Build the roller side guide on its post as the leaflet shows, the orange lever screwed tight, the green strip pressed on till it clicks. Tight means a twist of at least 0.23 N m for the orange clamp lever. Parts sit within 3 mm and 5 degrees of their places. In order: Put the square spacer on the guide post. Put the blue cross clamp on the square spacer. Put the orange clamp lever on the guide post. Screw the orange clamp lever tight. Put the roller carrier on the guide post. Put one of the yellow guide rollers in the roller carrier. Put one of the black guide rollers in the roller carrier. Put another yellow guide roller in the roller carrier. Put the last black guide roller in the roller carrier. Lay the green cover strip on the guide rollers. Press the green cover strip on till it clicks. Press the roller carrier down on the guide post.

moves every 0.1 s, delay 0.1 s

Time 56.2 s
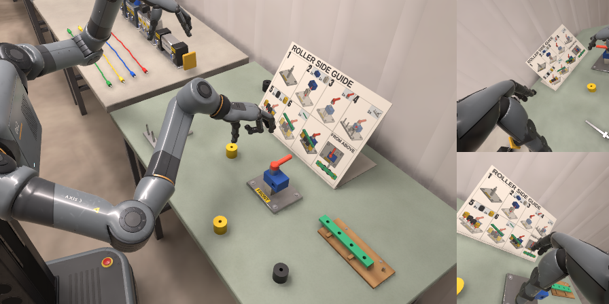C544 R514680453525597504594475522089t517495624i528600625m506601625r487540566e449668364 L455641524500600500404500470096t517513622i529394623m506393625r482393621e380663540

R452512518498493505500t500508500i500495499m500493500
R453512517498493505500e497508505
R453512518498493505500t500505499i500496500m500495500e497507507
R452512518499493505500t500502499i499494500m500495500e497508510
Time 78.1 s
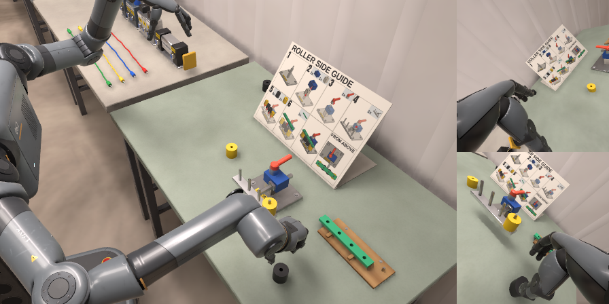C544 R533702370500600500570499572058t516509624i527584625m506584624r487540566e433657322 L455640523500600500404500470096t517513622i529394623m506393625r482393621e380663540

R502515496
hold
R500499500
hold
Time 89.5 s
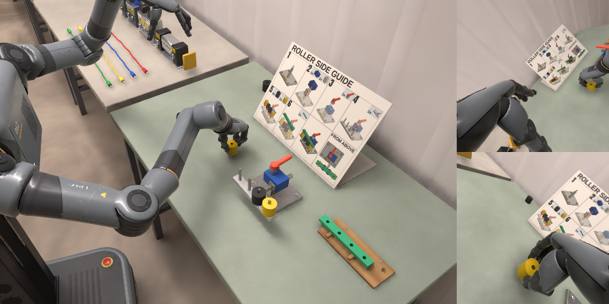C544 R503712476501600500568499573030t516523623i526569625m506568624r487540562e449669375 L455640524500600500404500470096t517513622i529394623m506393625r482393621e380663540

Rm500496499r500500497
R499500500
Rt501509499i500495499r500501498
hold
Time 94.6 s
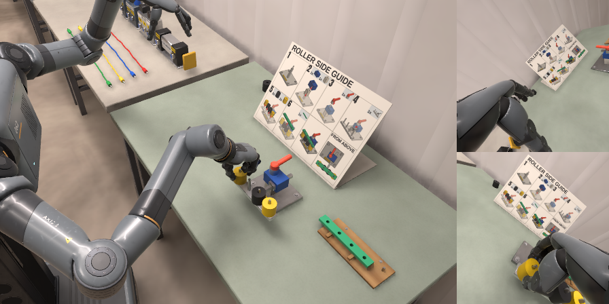C544 R509697430503600502584497555030t517522623i526569625m506568624r486543557e442663337 L455640523500600500404500470096t517513622i529394623m506393625r482393621e380662540

Lr500502500
Lr502520501
Lr504551488
Lr505561459
Lr503542450
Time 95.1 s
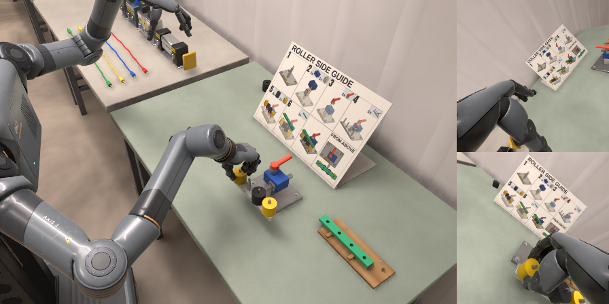C544 R509697430503600502584497555030t517522623i526569625m506568624r486543557e442663338 L455640523500600500404500470096t517513622i529394623m506393625r484419621e380662540

hold
hold
Lr500500494
Rt501506499i500496499m500497499 L500501504t500497501i500502501m500503500r500499495
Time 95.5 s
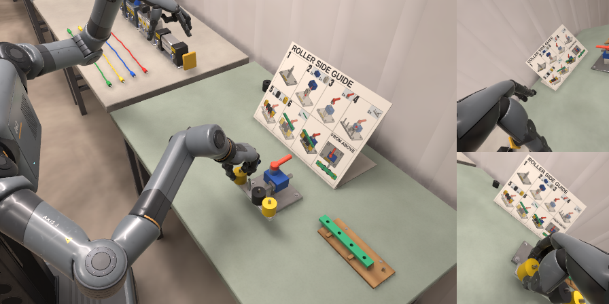C544 R509697430503600502584497555030t517522623i526569625m506568624r486543557e442663338 L455640523500600500404500470096t517513622i529394623m506393625r487461571e380662540

R499501500t500502500i500499500m500499500 L500510521500498500500t500495502e479496511
Rt500499500i500501500m500501500 L501520540500496500500t500485504i500507502m500508501r500500497e460490520
Rt500499500i500501500m500502500e500498499 L501524550500495500500t500497501i500503501m500504500r500499500e456486519
Rt500498500i500502500m500502500 L502523552500495499500t500493501i500504501m500502500r500499500e466493511
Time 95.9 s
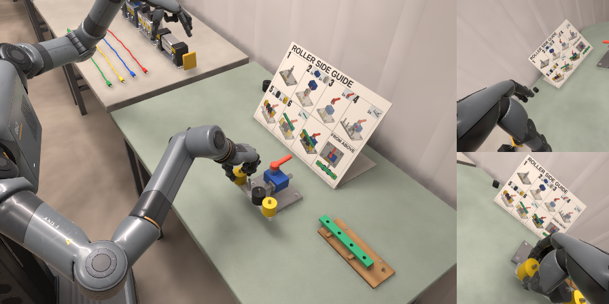C544 R509697430503600503584496555032t516521623i526570625m506569625r486543557e442664337 L456645532500600500405499468093t517507624i529397625m506397625r487460566e371660544

R501495499t500498500i500503500m500503500 L503522551500495499500t500484502i499508502m500506501r500500498
R501488499t500494500i501506500m500507500r500499502 L505522550500495500500t500499499i500503500m500504500r500501500
R501475501t500489500i501511500m500512500r500499505 L505523550501495500500t500503498i500501499m500504499
R500465502t500491500i501510500m500511500r500499505 L503525550501495500500i500501498m500503499r500500502
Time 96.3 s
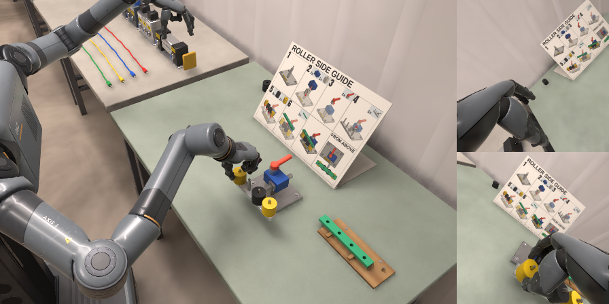C544 R509695430503600502584497555039t516518623i526574625m506573625r486543557e442662337 L457654554500600499408499461074t517494626i528405626m506404625r487460565e361659547

R499460500r500499505 L502525550500495499500t500500499i500501499m500505500
R499462498r500499505 L501525550500495499500t500496500i500503500m500505500
R499476498r500499504 L500524550501495500500t500495500i500505500m500505500
L500524551501494500500t500495500i499507500m500505500
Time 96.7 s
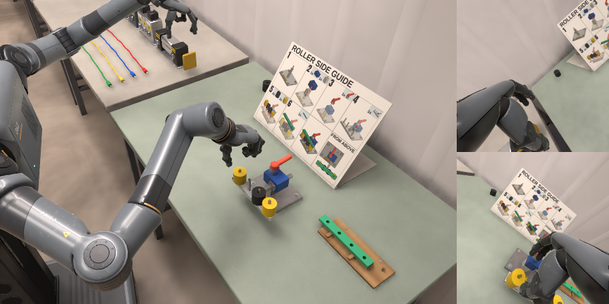C544 R509679430503600502584496555057t516510623i527583625m506584625r487541564e445656338 L458665576500600499411499454075t517499624i528406625m506409625r487460567e360661547

L502524551501495499500t500495500i500504500m500505500
Rr500500501 L503523548501495500500t500495500i500505500m500504500
L502514529i500502500m500502500
R500500500 L501505509t500486499i499507500m500507499r500500498
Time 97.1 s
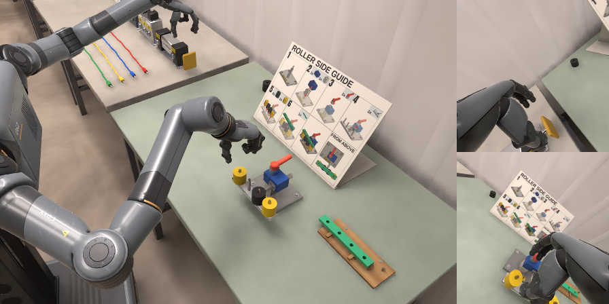C544 R509677430503600502584496555058t516509623i527584625m506584625r487541566e445656338 L459675598500600499415499448063t517493624i527412625m506414625r487460567e364660546

Lt500499500i500502500m500501500r500500499
Lr500500501
Lr500500501
hold
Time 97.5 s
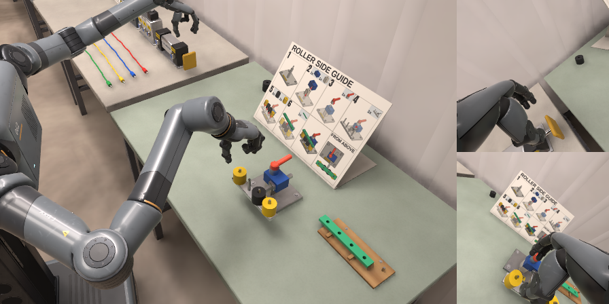C544 R509677430503600502584496555058t516509623i527584625m506584625r487541567e445656338 L459677600500600500415500447055t517488624i527416625m506417624r487460566e365660546

B504500496
B514500486
B529499471
R505503499 L506502499 B543498457
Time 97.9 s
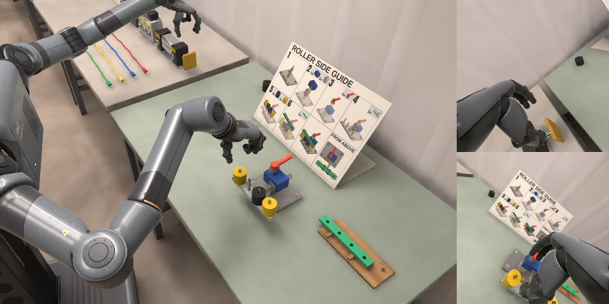C544 R510676428503600502584496554058t516509623i527584625m506584625r487541567e446656338 L463676599500600500415500448058t517490624i527416625m506416625r487460567e369660546

B551498448
B555497446
L500499499 B553497448
R497498499 B546498456
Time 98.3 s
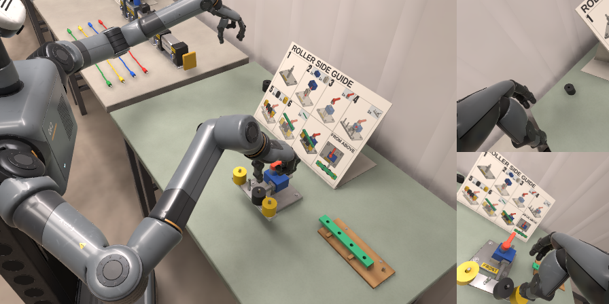C544 R532678408503600502591497541058t516509623i527584625m506584625r487541567e453656328 L510677585500600499408499461058t517490624i527416625m506416625r487460567e408660546

B534499469
L496498501500500499500 B520500483
R496497503 L494498503
hold
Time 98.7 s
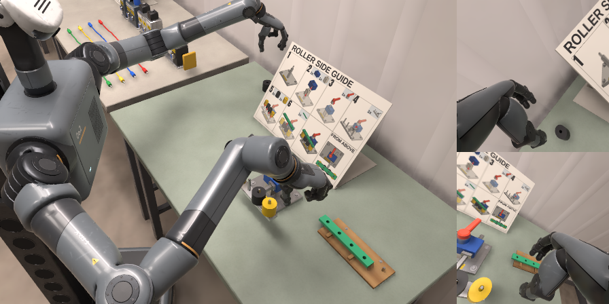C544 R545678392503600502595497531058t516509623i527584625m506584625r487541567e458656321 L542677570499600500404499471058t517490624i527416625m506416625r487460567e436660542

hold
hold
hold
R502501499 L502501499
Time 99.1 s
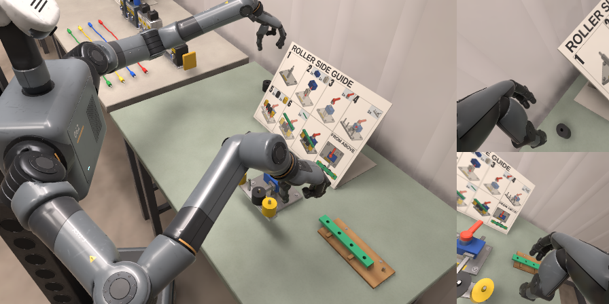C544 R544677394503600502595496531058t516509623i527584625m506584625r487541567e459656322 L540676571500600500404500471058t517490624i527416625m506416625r487460567e435660543

hold
hold
hold
hold
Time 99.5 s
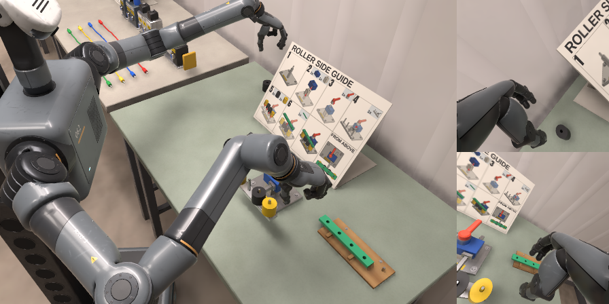C544 R544677393503600502595497531058t516509623i527584625m506584625r487541567e459656322 L540677571500600500404500471058t517490624i527416625m506416625r487460567e436660543

L499520499
L498539498
L498547499
L500546499500501500500
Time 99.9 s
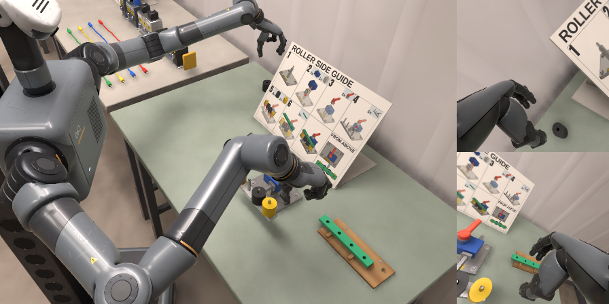C544 R544677393503600502595497531058t516509623i527584625m506584625r487541567e459656322 L540685570500600500404500471058t517490624i527416625m506416625r487460567e433664543

L500542499
L500537498
L499531499
L498524500
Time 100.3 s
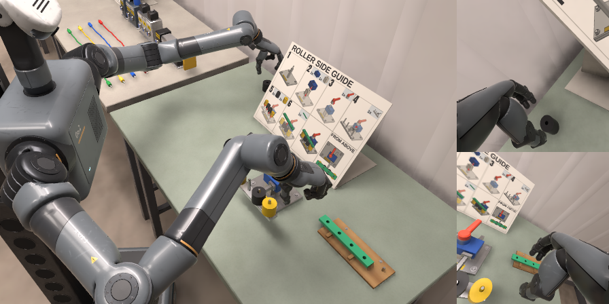C544 R544677393503600502595497531058t516509623i527584625m506584625r487541567e459656322 L540703570500600500404500472058t517490624i527416625m506416625r487460567e431671541

L499513500
hold
hold
hold
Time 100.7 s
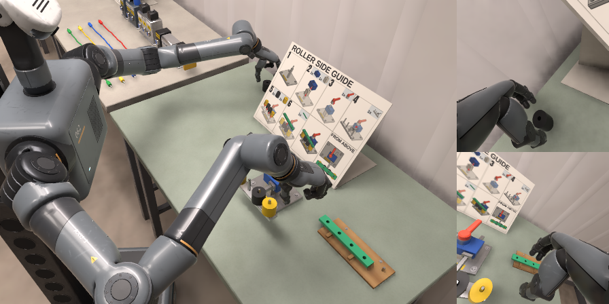C544 R544677393503600502595497531058t516509623i527584625m506584625r487541567e459656322 L540710570500600500404500472058t517490624i527416625m506416625r487460567e430674540

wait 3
L499499501
hold
L500500500
hold
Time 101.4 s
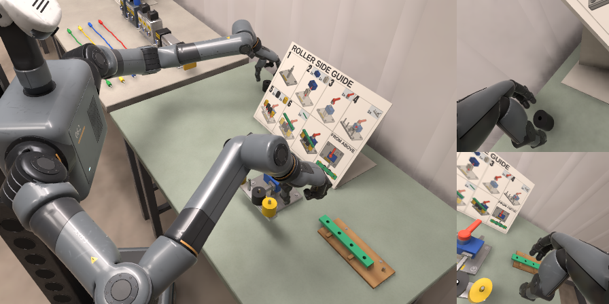C544 R544677393503600502595497531058t516509623i527584625m506584625r487541567e459656322 L539710570500600500404500472058t517490624i527416625m506416625r487460567e430674540

L500501500
L500505500
L501511499t500497500i500503500m500503500
L501514499t500496500i500501500m500502500
L501514500t500492500i500503500m500503500r500500498
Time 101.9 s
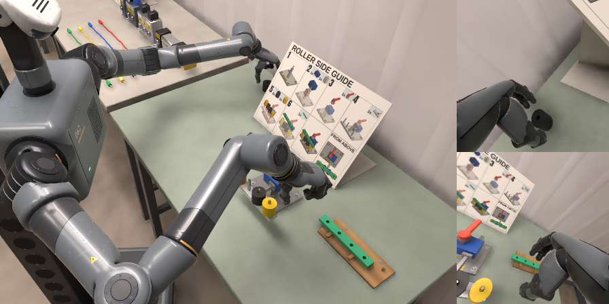C544 R544677393503600502595497531058t516509623i527584625m506584625r487541567e459656322 L540712570500600500404500472057t517490624i527416625m506417625r487460567e430675539

L501510500t500496500i500504500m500504500r500500499
L501506500t500493500i499509500m500509500r500500501
Lt500490500i499512500m500512500r500500501
Lt500490500i499512500m500512500
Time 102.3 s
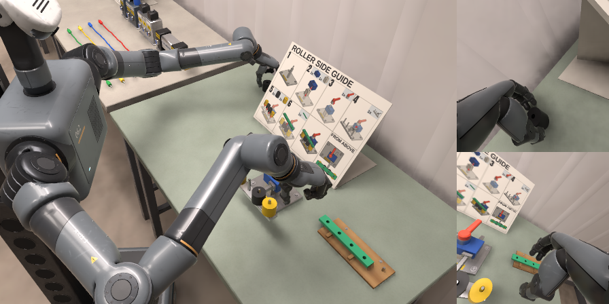C544 R544677393503600502595497531058t516509623i527584625m506584625r487541567e459656322 L540716570500600500404500472045t517483624i526422625m506422625r487460566e431676538

Lt500490500i499506500m500505500
Lt500499499i500502499m500501499
L499498500t501494498i500503499m500502498r500500499
L500496500t501489497i500506498m500506498r500500497
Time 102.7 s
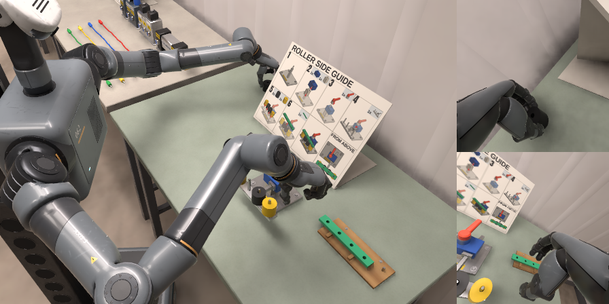C544 R544677393503600502595497531058t516509623i527584625m506584625r487541567e459656322 L540717570500600500404500472031t517478624i526430625m506430625r487460567e431676538

L500491500t501487497i499507498
L500488499t501487497m500507498r500500497
L500485499r500500497
L500486499r500500497
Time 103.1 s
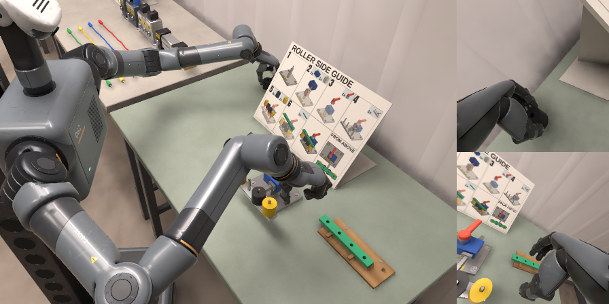C544 R544677393503600502595497531058t516509623i527584625m506584625r487541567e459656322 L540713570500600500404500472030t517477623i526430624m506431624r487460564e431675539

L500491500r500500497
hold
Lr500499497
L500499500
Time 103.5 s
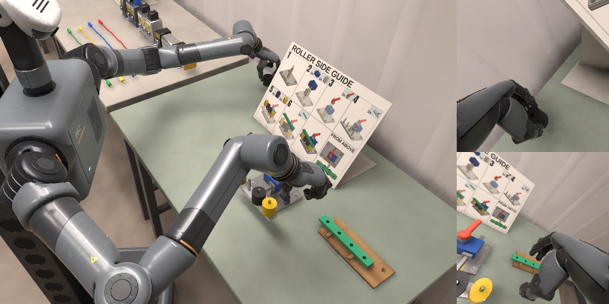C544 R544677393503600502595497531058t516509623i527584625m506584625r487541567e459656322 L540710570500600500404500472030t517477623i526430624m506431624r487460560e431674540

R498498497 L499496497
R489490482500502500500 L494484485500498500500r500499499
R479482466500505501500 L488472471500496500500
R472477458500505501500 L482468462500495500500
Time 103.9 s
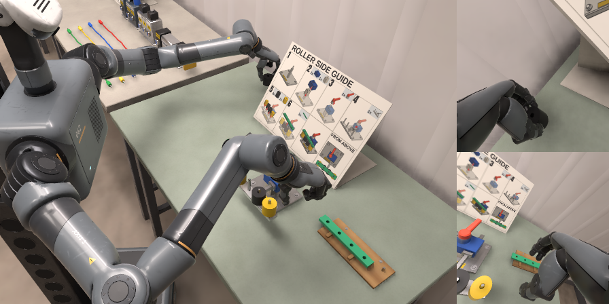C544 R543676390503600501595497530058t516509623i527584625m506584625r487541567e456655319 L540707567500600500404500471030t517477623i526430624m506431624r487458558e429674540

R471476456500505501500 L479470457500495500500e482500507
R473476457500505501500 L480472455499495500500
R474476458499506501500 L481472455499495500500
R475476457499506501500 L480472456500495500500
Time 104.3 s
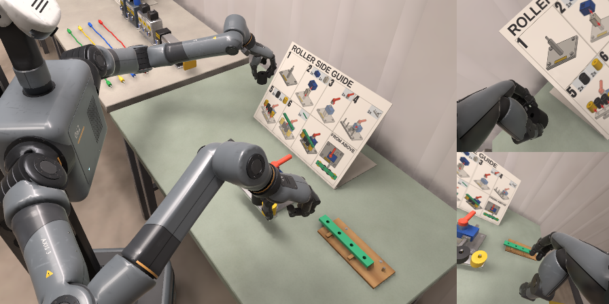C544 R531666372503600502597497522058t516509623i527584625m506584625r487541567e442647307 L531694549501600500407501464030t517477623i526430624m506431624r487458557e422674543

R475477457500505501500 L479473458500495501500
R477479461500505502500e455461490 L481475462499495501500
R480481468500504502500e464473495 L484477466499495500500
R481480470499504501500e477503495 L485478467499496500500
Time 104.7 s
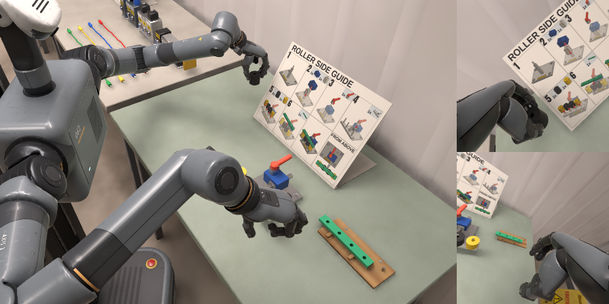C544 R520656354502600501599498514058t516509623i527584625m506584625r487541567e422632300 L523682532501600500410501456030t517477623i526430624m506431624r487458557e421675543

R479479464499504501500 L483476463500496501500
R476479457500505501500 L482473458500495501500e514482503
R474478454500506502500 L482473454500495500500e515469509
R477480461499505502500 L483477453500494500500e517461508
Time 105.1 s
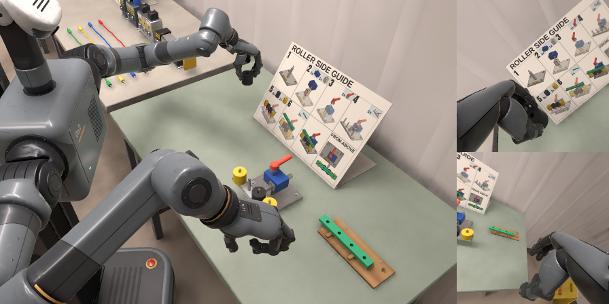C544 R511647339501600501600498508058t516509623i527584625m506584625r487541567e414640298 L516672516502600500413502450030t517477623i526430624m506431624r487458557e426671543

R487489480499503501500 L485483450499494501500e523461502
R497497494 L489489447499494501500e530464495
L495496445499494501500e537470487
L499501443499494500500e540470481
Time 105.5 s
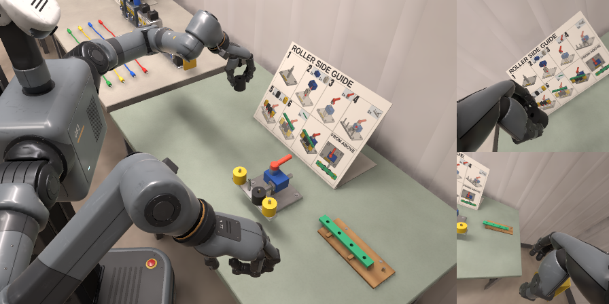C544 R504641329501600500600499503058t516509623i527584625m506584625r487541567e412645298 L509664494502600500418502442030t517477623i526430624m506431624r487458557e435655544

L501505443499494500500e540465477
L502508445500494500500e538465473
Re500499500 L503510447500494500500e537469467
L504510447499494500500e535472461
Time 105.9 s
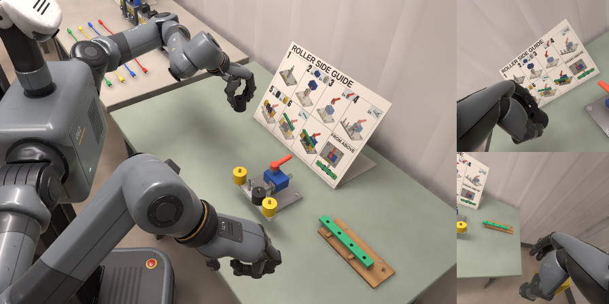C544 R505642329500600500600500503058t516509623i527584625m506584625r487541567e412646298 L509667470502600501424502435029t517477623i526430624m506431624r487458557e453641534

L505510447499495500500e532477457
L506509446499495499500e529481453
L506508446499494499500e525479450
L505508446499494500500e519473447
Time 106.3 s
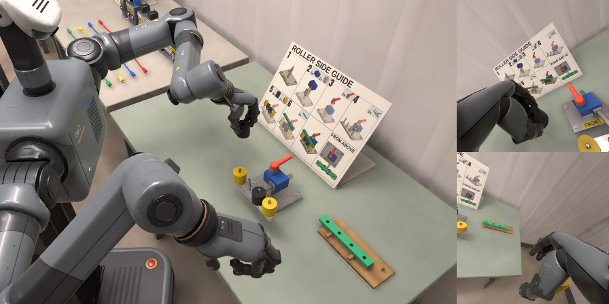C544 R505642329500600500600500503058t516509623i527584625m506584625r487541567e412645298 L511671447502600501430502428029t517477623i526430624m506431624r487458557e467631515

L505510446500495500500e514472444
L505513453500495499500e508476448
L504517469e503484464
L503520485499499500500e500492481
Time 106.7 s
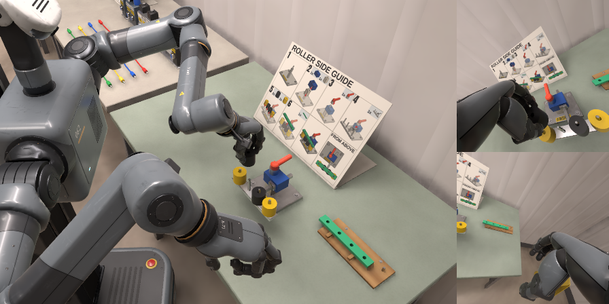C544 R505642329500600500600500503058t516509623i527584625m506584625r487541567e412645298 L514676424503600502437503423029t517477623i526430624m506431624r487458557e474620491

L501515496e499495492
L500508501e499496498
hold
L500500500
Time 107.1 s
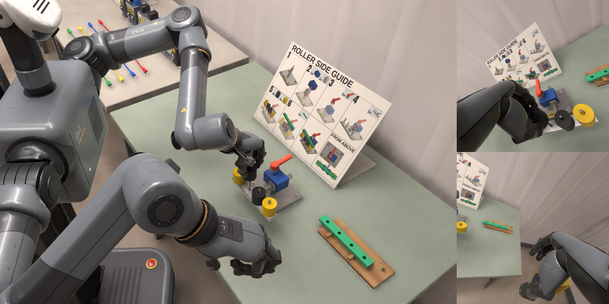C544 R505642329500600500600500503058t516509623i527584625m506584625r487541567e412645298 L515682421503600501438503422029t517477623i526430624m506431624r487458557e473617486

hold
hold
hold
hold
R500499501
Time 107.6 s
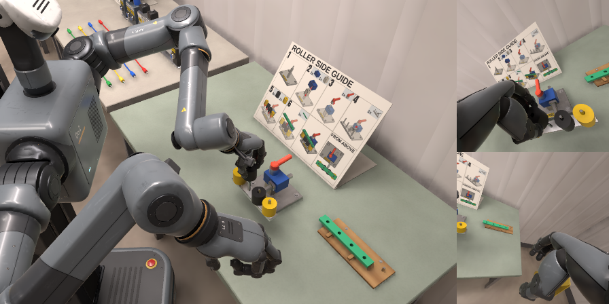C544 R505642329500600500600500503058t516509623i527584625m506584625r487541567e412645298 L515683421503600501438502422029t517477623i526430624m506431624r487458557e473617486

hold
hold
L500502500e500497498
L500504500501499501500e499495496
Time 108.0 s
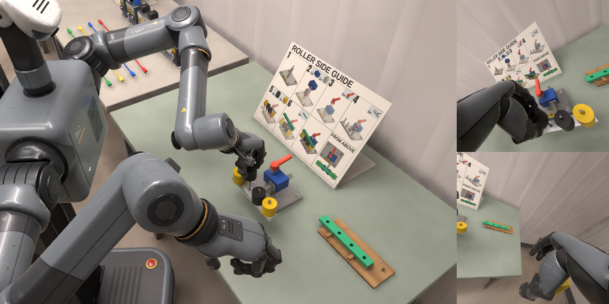C544 R505642329500600500600500503058t516509623i527584625m506584625r487541567e412645298 L515683421503600501438502422029t517477623i526430624m506431624r487458557e473617486

Le499496496
hold
hold
R499500501
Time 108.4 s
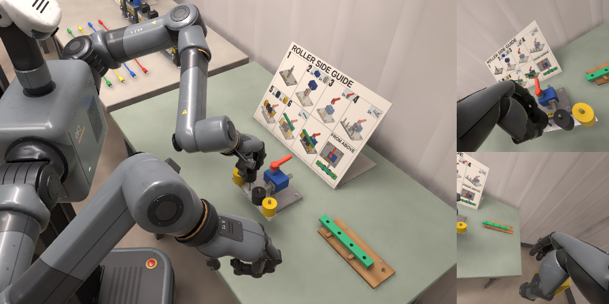C544 R505642329500600500600500503058t516509623i527584625m506584625r487541567e412645298 L515684420502600502438502421029t517477623i526430624m506431624r487458557e473616485

hold
L500501500
L500502500500501500500
L500504500
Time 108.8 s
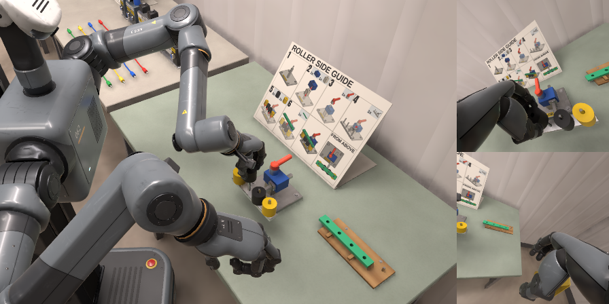C544 R505642329500600500600500503058t516509623i527584625m506584625r487541567e412645298 L515684421502600502438503422029t517477623i526430624m506431624r487458557e473616485

L500504500
L500505500
L500506500
hold
